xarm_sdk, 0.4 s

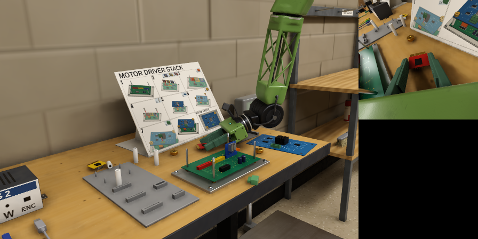R 972 -33 814, 76 53 -39, 57 -82 0, 45. Base. Camera 649 840 1157, 41 -88 -26, -91 -41 -5
arm.set_servo_cartesian([972.0, -33.2, 814.4, 179.4, -67.1, 35.6])
arm.set_gripper_position(367)
base.move(0.0, 0.0, 0.0)

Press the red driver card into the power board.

arm.set_servo_cartesian([970.9, -30.2, 824.7, 171.2, -67.1, 46.1])
arm.set_gripper_position(287)
base.move(0.0, -0.1, 0.0)
